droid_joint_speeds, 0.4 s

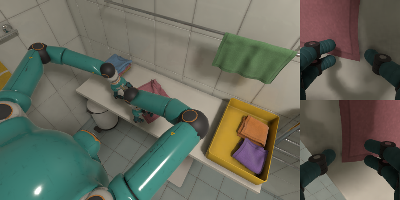R joints 107 39 -94 106 -101 73 -71, 462 -36 894, 25 -7 -97, 92 -28 26, 37, tips 0 -28 145, 12 27 147, -12 27 147. L joints 96 61 -88 106 -102 63 -127, 520 157 893, 27 -7 -96, -92 28 -28, 37, tips 0 28 146, 12 -27 147, -12 -27 146. Torso joints 464. Base. Camera 94 -349 1667, 48 37 -79, 58 -81 -2

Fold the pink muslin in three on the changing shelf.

[-0.14, 0.02, 0.15, -0.37, 0.53, -0.01, -0.58, 0.72, 0.000, 0.000, 0.000, 0.000, 0.000, 0.000, 0.000, 0.000, 0.000, 0.04, -0.26, 0.02, -0.54, 0.55, 0.35, -0.45, 0.72, 0.000, -0.004, 0.000, 0.000, 0.000, 0.000, 0.000, 0.000, 0.000, 0.000, 0.000, 0.000, 0.000]
